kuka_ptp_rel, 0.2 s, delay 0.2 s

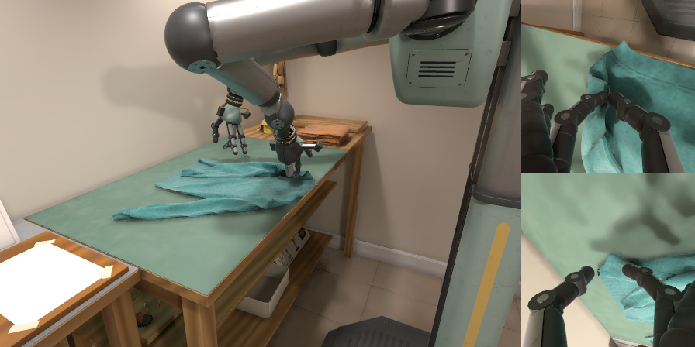R joints 81 20 -92 64 -61 -11 -37, 713 -93 893, 31 17 -94, -94 23 -27, 34, tips 0 -26 145, 23 102 129, 0 25 147, -23 100 131. L joints 81 33 -113 119 -36 -13 79, 383 -26 856, 0 -53 -85, -10 84 -53, 0, tips 0 9 145, 23 -78 145, 0 -7 148, -23 -78 145. Torso joints 770. Base. Camera 34 819 1207, 46 -81 -36, -87 -49 -1

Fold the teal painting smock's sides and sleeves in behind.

R: PTP_REL {A1 -1.37, A2 -0.11, A3 2.16, A4 -1.53, A5 -0.17, A6 0.25, A7 5.19}
R: GRIP(13.1)
R: SET_thumb({thumb_x 0.0, thumb_y 8.2, thumb_z -3.0})
R: SET_index({index_x 0.0, index_y -3.6, index_z 2.3})
R: SET_middle({middle_x 0.0, middle_y -13.5, middle_z -6.0})
R: SET_ring({ring_x 0.0, ring_y -2.1, ring_z 1.1})
L: PTP_REL {A1 -0.01, A2 0.25, A3 -0.03, A4 -0.06, A5 0.05, A6 0.16, A7 -0.26}
